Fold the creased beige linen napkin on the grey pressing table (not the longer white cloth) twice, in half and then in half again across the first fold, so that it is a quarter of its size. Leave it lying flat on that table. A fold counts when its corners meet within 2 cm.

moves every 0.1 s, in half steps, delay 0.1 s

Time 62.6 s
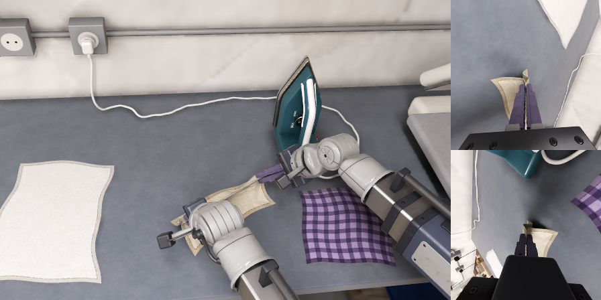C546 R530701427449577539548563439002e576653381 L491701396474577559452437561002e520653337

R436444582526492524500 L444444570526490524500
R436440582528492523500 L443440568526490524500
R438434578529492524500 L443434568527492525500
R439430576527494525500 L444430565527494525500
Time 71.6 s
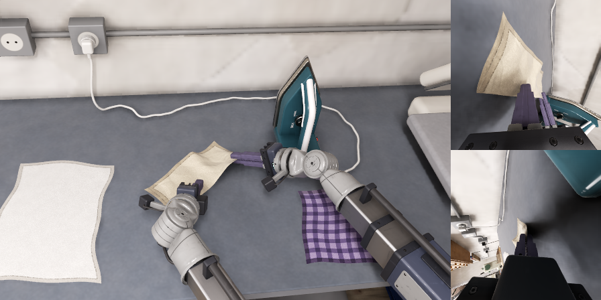C546 R517712449428548550534587465002e575681396 L497713427518550585501414551000e500681354

R497488499517500497500
R496480498526498493500
R495474496532496492500
R492470495538494488500
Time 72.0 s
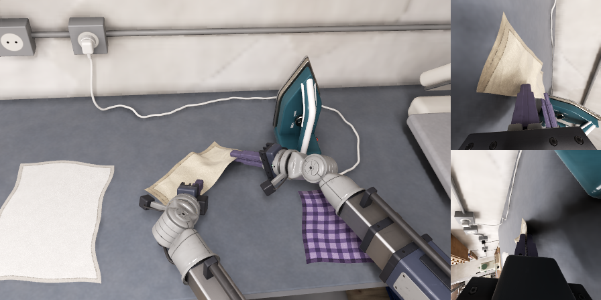C546 R517709449429544555538590477002e574681394 L497713427517550585501414551000e500681354

R491470494538494488500
R491472494537494487500
R490472492537494487500
R488472491535492485500
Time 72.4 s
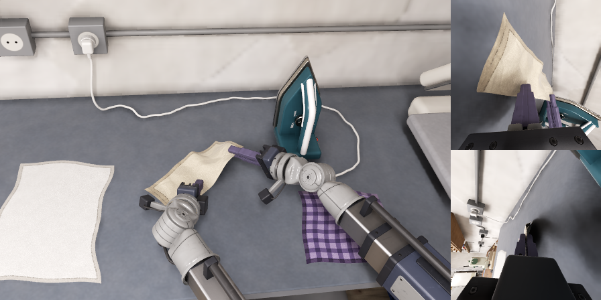C546 R515704447430535562547588502002e573681388 L497713427517550585501414551000e500681354

R486474490535492485500
R487474487534492483500
R486476485534490483500
R484476486534490483500
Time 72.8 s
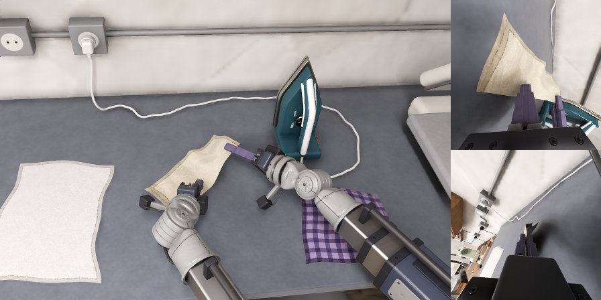C546 R513699445430527566555579526002e571681384 L497713427517550585501414551000e500681354

R484478486534490483500
R483480484535492481500
R483480484533492482500
R482482483533490482500
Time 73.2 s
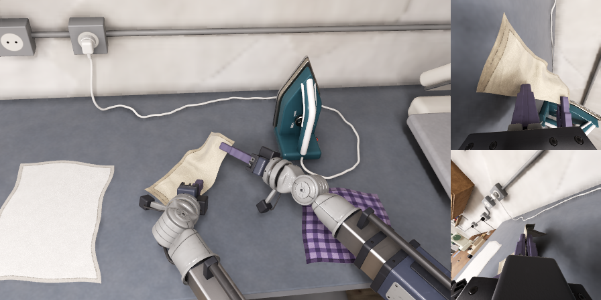C546 R509695442429521567563563547002e570681381 L497713427517550585501414551000e500681354

R481482481532490480500
R481484481532492480500
R478486480534492479500
R480488479533494477500
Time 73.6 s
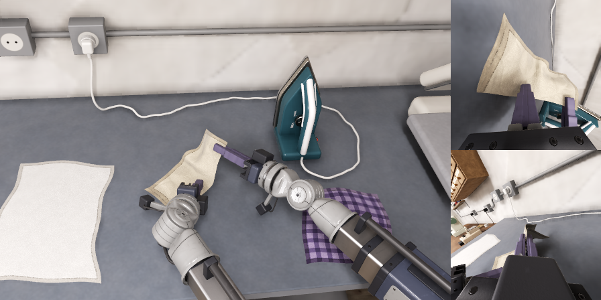C546 R506692439427516567566541562002e568681378 L497713427517550585501414551000e500681354

R480490479533496477500
R480492479532498475500
R479494482530500477500 L499498498500500500500
R479496482526502477500 L494492494503500501500
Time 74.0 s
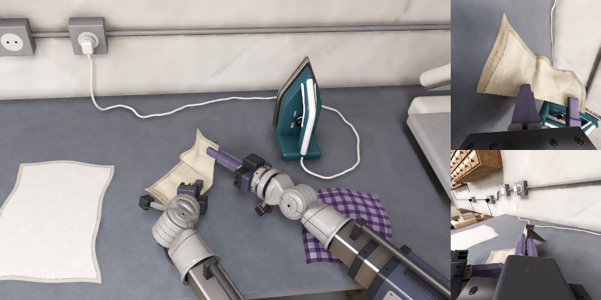C546 R502690435428514568569514571002e564681374 L497713427517550585501414551000e500681354

R482496483522504479500 L492484491507500500500
R483496480524504478500 L484476482512500500500
R483500480525504473500 L473470472514500500500
R480502479526502470500 L464474466512500500500
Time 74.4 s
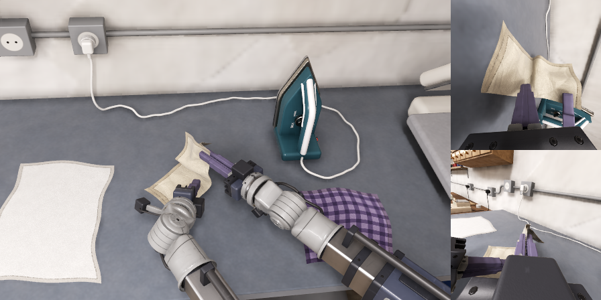C546 R498690431431513571571491570002e560681370 L495710425517545588501411546000e499681351

R479502478526500470500 L462480462509500499500
R479504478523496469500 L465486463
R476508477523494469500 L465490463504500500500
R476510477522492467500 L466490467503500501500
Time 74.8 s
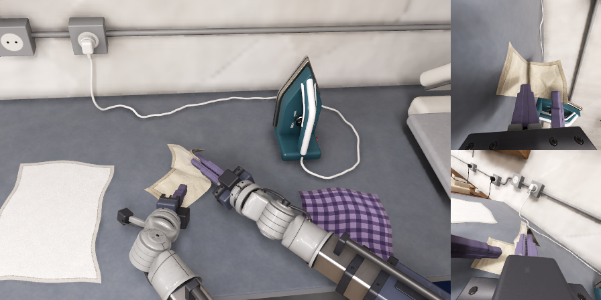C546 R494691427434515573566465567002e555681366 L487707418518540590500409541000e493681343

R476510477522492467500 L467490469503500501500
R479512478522492467500 L470490471503500501500
R479514478519490467500 L470490471503500501500
R479516478519490467500 L471490473503500501500
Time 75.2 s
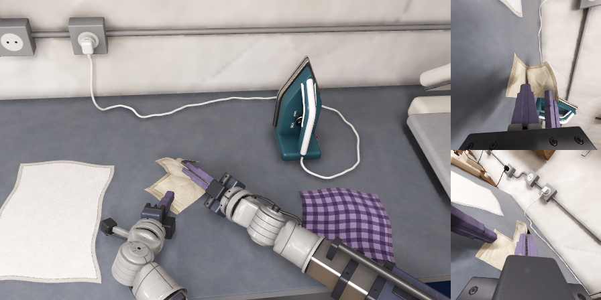C546 R489694422434520572551441563002e551681363 L480705412518538591501408538000e487681337

R480516479519490467500 L471492476503500501500
R480518479519490467500 L472492477503500501500
R480518479518490465500 L473490479504500500500
R482520483518492465500 L474490481
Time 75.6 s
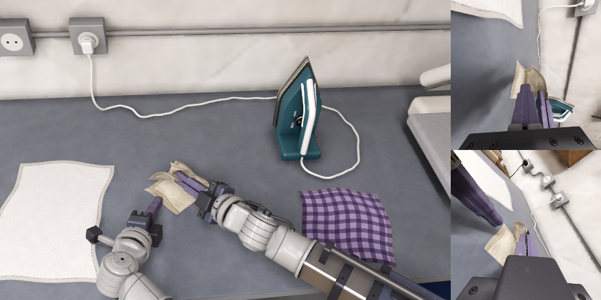C546 R485698418434526571531424557002e547681361 L474704407517536592501407536000e482681332

R485522483517492466500 L476492484503500501500
R485522483516492464500 L475492487503500501500
R488524484516492464500 L478490488504500500500
R489524486515492463500 L479490492
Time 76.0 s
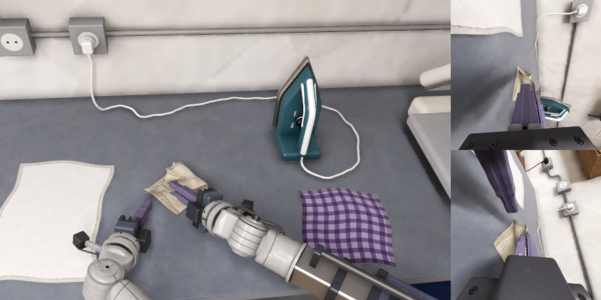C546 R481702415437533571508412548002e543681358 L469703404518533593501406534000e478681329

R491526489513494464500 L480492494503500501500
R493526493513494464500 L485492498503500501500
R495528492512494462500 L490492499
R497524492509496466500 L496494500
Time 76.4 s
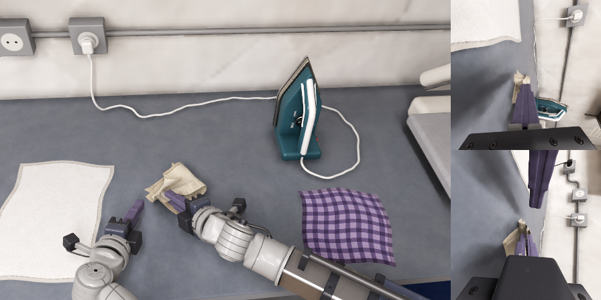C546 R479708413444542571483410539002e537681357 L466701403518531593501405532000e474681328

R500520496506498472500
R501512497503498482500 L500498500500500500500
R499504498502498492500
R500500500
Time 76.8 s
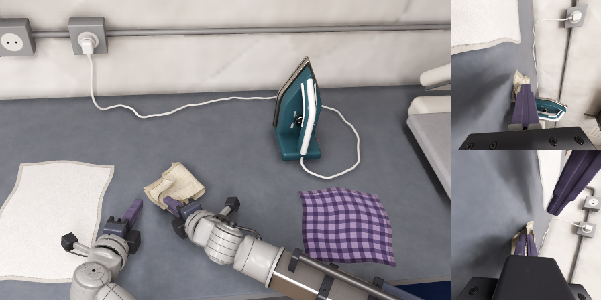C546 R479712412450548572466412535002e533681356 L465701403518531593501405531000e473681328

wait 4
L503498501
hold
hold
hold
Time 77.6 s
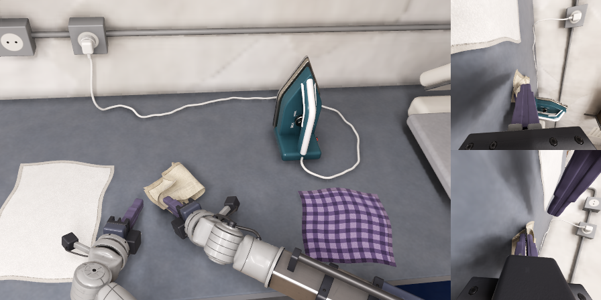C546 R479712412450548572466413535002e533681356 L465701403518531593501405531000e473681328

hold
L511496507500508493500
L525492517499516487500
L539490532499522479500
L550488542498526478500
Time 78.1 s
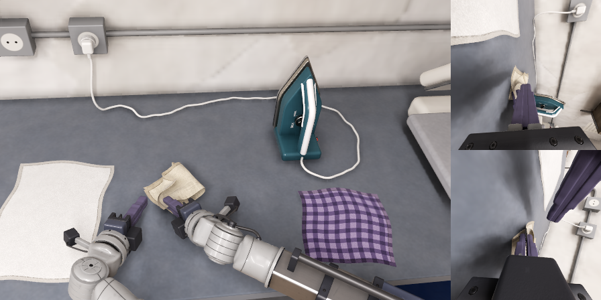C546 R479712412450548572466413535002e533681356 L468701405526530592497405532000e472681330

L556490548495528477500
L557492550492528476500
L559498550489528479500
L556504548487528482500
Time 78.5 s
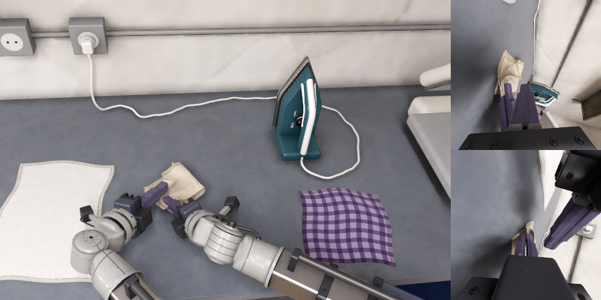C546 R479712412450548572466413535002e533681356 L479699415547528584488408537000e468681343

L547510541483526487500
L533516531483520492500
L519522519486514500500
L509524506487508506500
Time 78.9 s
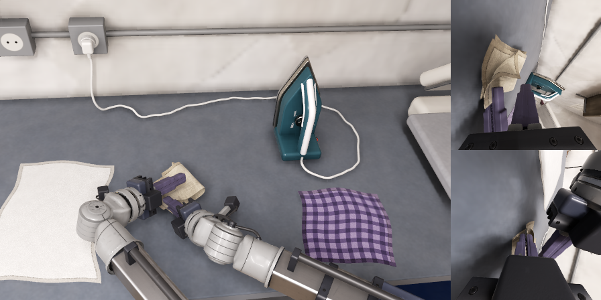C546 R479712412450548572466413535002e533681356 L488702423562532571488414549000e466681359

L501520502490504506500
L497514502494500506500
L489508505499498506500
L480504505501496506500
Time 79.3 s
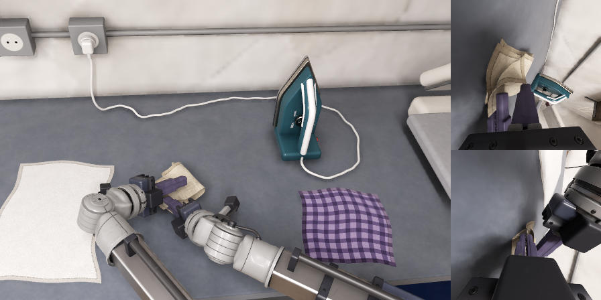C546 R479712412450548572466413535002e533681356 L488706424562539568493416554000e466681363

L469502507505490508500
L459500506507486512500
L452500502511482517500
L446502496510478520500
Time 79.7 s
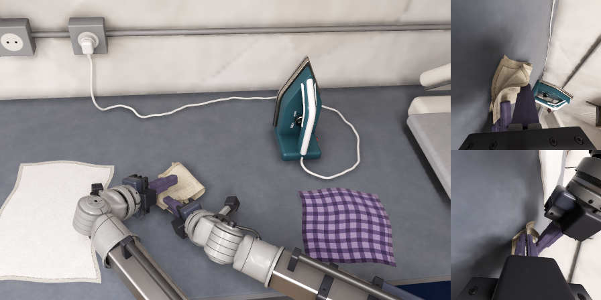C546 R479712412450548572466413535002e533681356 L481707425555540573495414551000e464681361

L445504494509476522500
L446504493507476522500
L449500494507476519500
L453496489508478516500
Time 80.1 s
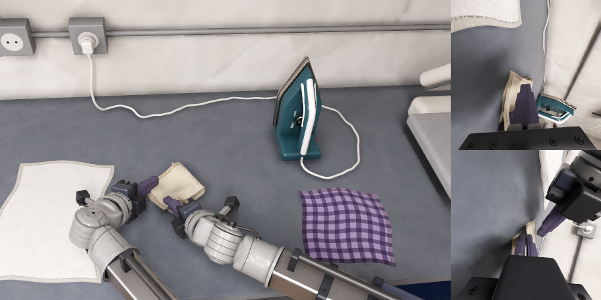C546 R479712412450548572466413535002e533681356 L470708424536542583500411545000e465681355

L460484478512480511500
L471472464514482508500
L488468451517486504500
L504470446514490503500
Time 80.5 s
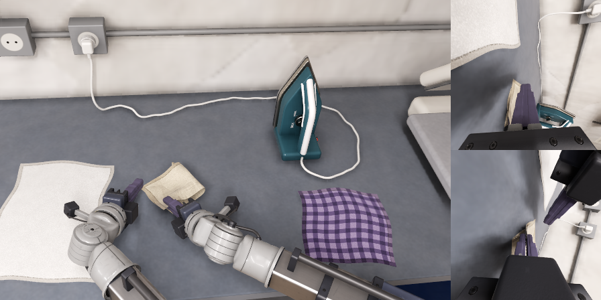C546 R479712412450548572466413535002e533681356 L462705419521537591501407537000e467681347

L515480453508494502500
L520490464
L514496482
L507496493500500500500
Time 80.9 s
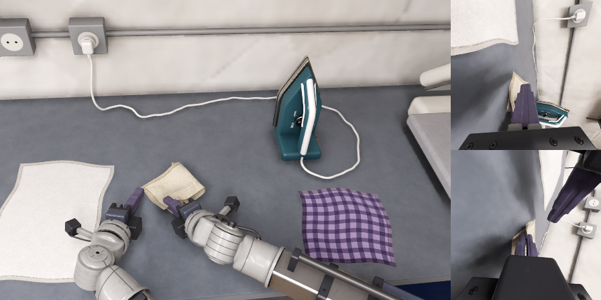C546 R479712412450548572466413535002e533681356 L465702410517532593501405532000e472681336

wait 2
L500498500
R503498501
R507498500
R509498504
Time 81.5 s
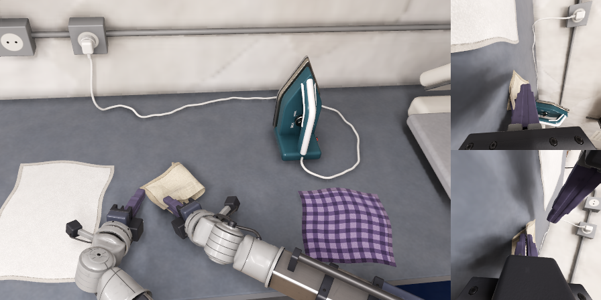C546 R479712412450548572466413535002e533681356 L465702410517532593501405532000e473681335

R510498505
R509498504
hold
hold
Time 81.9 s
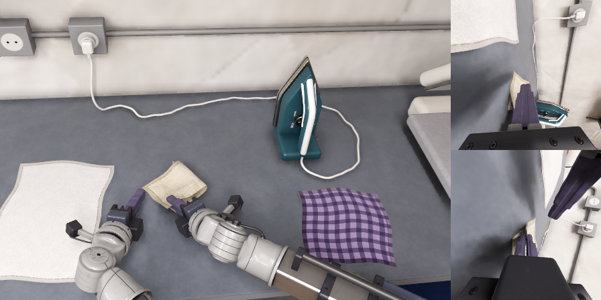C546 R481712413450548572466412535002e535681356 L465702410517532593501405532000e473681335

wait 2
R500490500503500501500
R500484500507500503500
R503482501508500505500
R504486500
